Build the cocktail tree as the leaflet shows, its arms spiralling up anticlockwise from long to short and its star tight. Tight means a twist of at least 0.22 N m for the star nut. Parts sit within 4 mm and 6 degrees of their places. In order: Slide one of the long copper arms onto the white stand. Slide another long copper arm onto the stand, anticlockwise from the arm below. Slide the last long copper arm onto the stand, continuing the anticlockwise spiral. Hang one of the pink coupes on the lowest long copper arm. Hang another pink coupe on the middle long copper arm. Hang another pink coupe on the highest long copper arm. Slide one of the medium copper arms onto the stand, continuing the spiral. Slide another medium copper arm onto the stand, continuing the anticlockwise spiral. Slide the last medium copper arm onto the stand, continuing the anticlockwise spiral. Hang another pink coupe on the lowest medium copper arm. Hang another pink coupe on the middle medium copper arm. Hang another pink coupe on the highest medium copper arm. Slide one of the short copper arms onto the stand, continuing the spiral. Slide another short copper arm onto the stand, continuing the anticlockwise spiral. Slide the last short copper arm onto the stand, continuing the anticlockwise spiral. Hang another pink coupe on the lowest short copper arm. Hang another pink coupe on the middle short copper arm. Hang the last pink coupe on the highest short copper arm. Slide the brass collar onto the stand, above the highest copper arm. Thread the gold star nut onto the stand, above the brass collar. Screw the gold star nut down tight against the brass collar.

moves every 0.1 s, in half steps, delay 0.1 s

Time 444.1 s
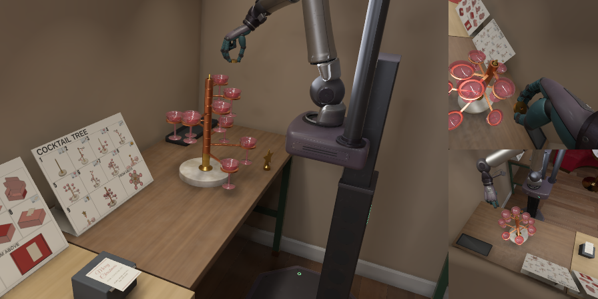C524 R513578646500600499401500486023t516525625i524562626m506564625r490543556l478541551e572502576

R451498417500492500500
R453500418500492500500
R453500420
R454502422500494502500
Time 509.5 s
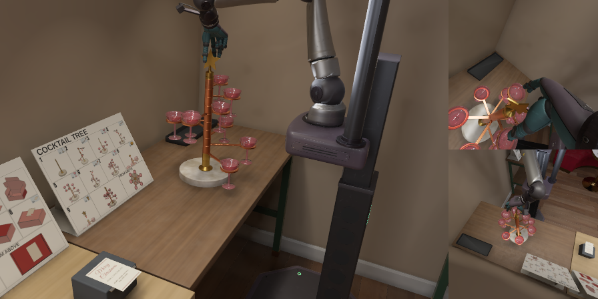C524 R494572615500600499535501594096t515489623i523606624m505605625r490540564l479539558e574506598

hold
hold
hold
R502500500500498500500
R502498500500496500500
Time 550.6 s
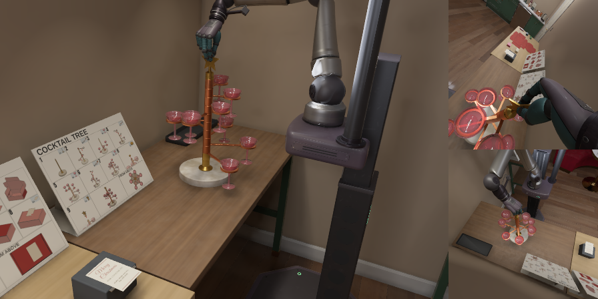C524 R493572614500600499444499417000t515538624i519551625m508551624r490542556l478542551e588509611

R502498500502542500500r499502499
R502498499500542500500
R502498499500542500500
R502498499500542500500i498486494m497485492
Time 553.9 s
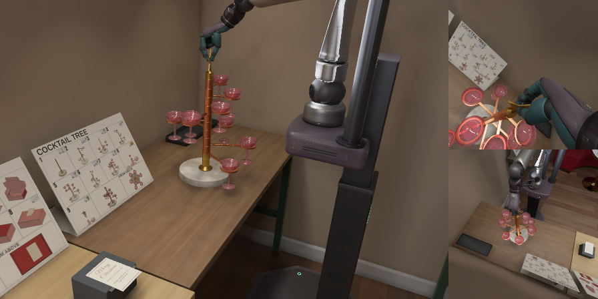C524 R493572614500600499403500525000t515538624i525550625m505553625r490543556l478542551e595499569

R505498503500526500500
R505498503500534500500
R505498503500542500500t509530485i493484492
R505498503500544498500
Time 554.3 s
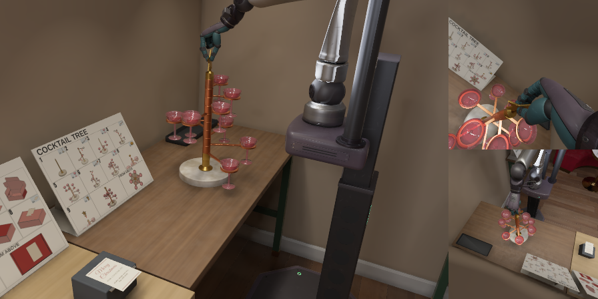C524 R493572615500600499407500537000t515538624i525550625m505553625r490543556l478542551e595499567

R505498503500548498500
R508498502500548500500e496500491
R508498502500548500500e496500499
R508498502500548498500e496500517
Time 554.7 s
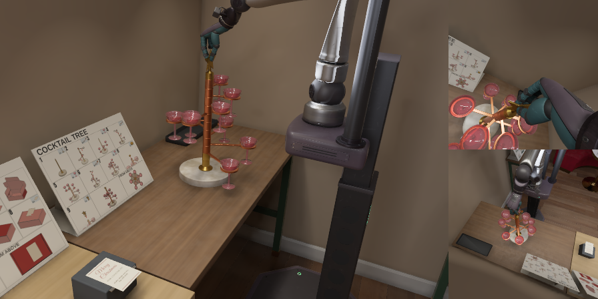C524 R493572615500600499420500560000t515538624i526550625m505553625r490543556l478542551e595499566

R508498502500546498500i492483491
R508498502500544498500
R508498502500536500500
R508498502500528500500
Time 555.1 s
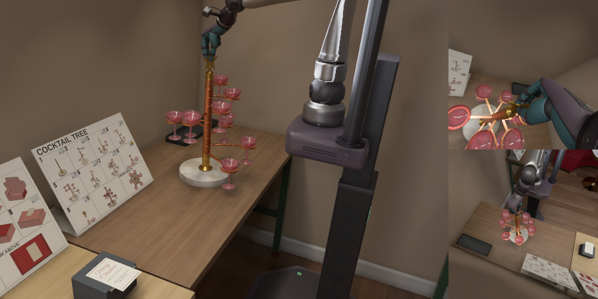C524 R493572615500600499439501579000t515538624i526550625m505553625r490543556l478542551e595499570

hold
hold
hold
hold
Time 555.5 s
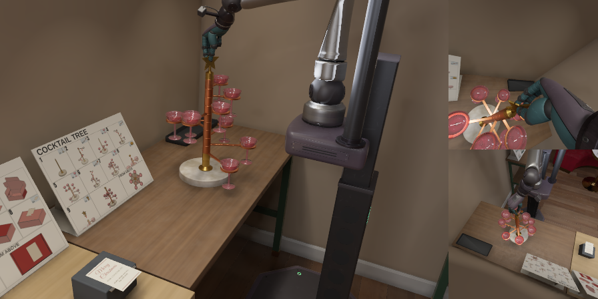C524 R493572615499600500449500586000t516538624i526550625m505552625r490543556l478542551e595499577

R508498502500508498500i493482490m500484490
R508498502500514498500
R508498502500526498500
R508498502498534500500i495482491m500485491
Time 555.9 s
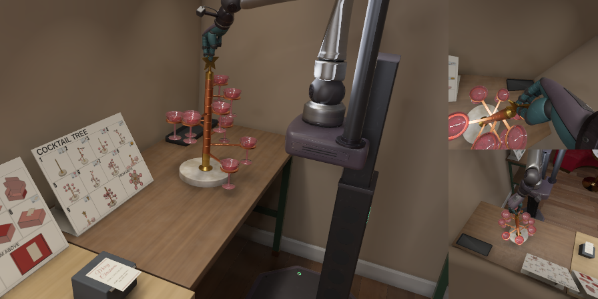C524 R493572615500600500452500588000t516538624i524551625m505552625r490543556l478542551e594499579

R508498502498542500500
R508498502499546498500
R508500500500548498500
R508500500500548498500
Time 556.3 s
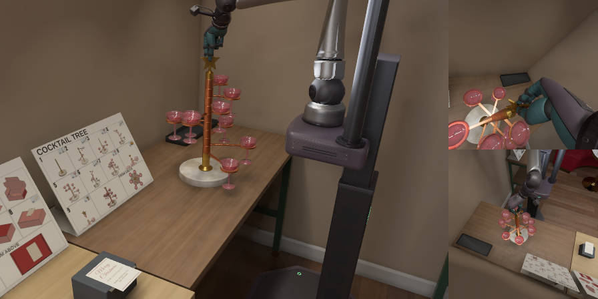C524 R493572615499600499476501597000t516538624i524551625m505552625r490543556l478542551e589501588

R508500500500548498500
R508500500499548498500
R508498500499546498500t506530485
R508498500499544498500e457516532
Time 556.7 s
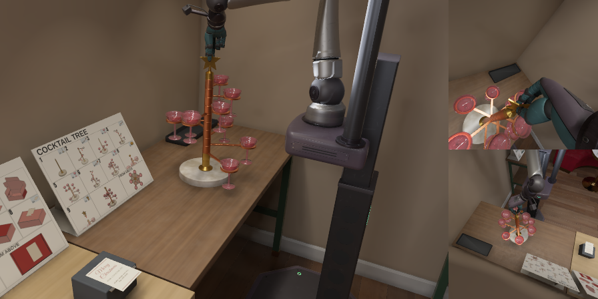C524 R493572616499600500503500600000t516538624i524551625m505552625r490543556l478542551e582503594

R509498498500536498500
R511498499500528498500
hold
R509498498499508498500
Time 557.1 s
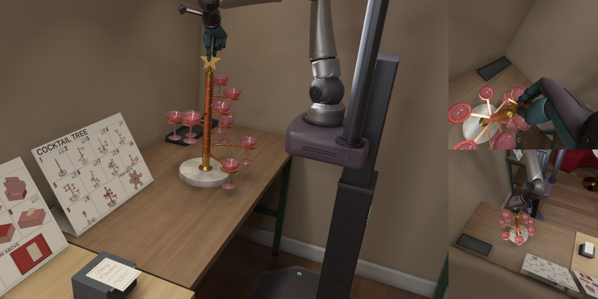C524 R493572616499600500523500597000t517538624i524551625m505552624r490543556l478542551e577505597

hold
hold
Rt504530486
hold
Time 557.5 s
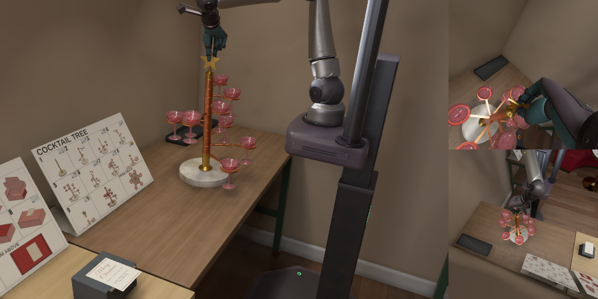C524 R493572616500600500526500597000t516538624i524551625m505552625r490543556l478542551e576505597

Rt502516494i497490496m500493496
Rt501500500i500499500m500499500
Rt500498500i500502500m500502500
Rt500496500i500504500m500504500
R504500499t499491500i500512500m500512500r500499502l500499502
R502500500t498478500i500526499m500519500r501496503l500498504
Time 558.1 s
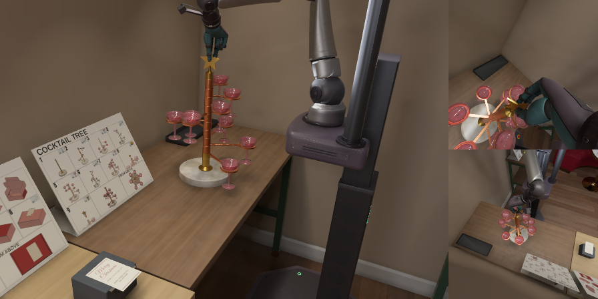C524 R494572615500600500526500597005t517535624i524554626m505555625r490543556l478542551e576505597

Rt498469500i500530500m500529501r500499505l500499503
Rt499464500i500534500m501532501r500499503l501499505
Rt500473499i500526500m501533500r500501505
Rt500483498m501522499l501499504
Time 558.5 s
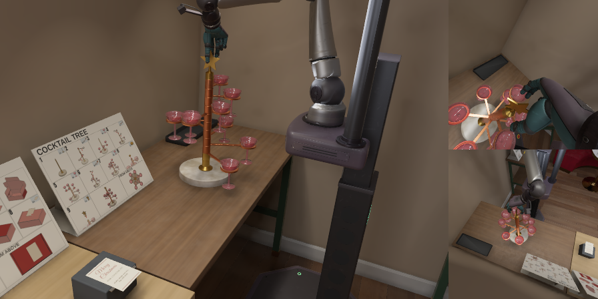C524 R494572615500600499525500597077t515498625i524592626m506589626r490541561l478540556e576505597

Ri500508499r500501503l500500502
Ri500505498r500500502
Ri500503499l500500501
Rm500501500
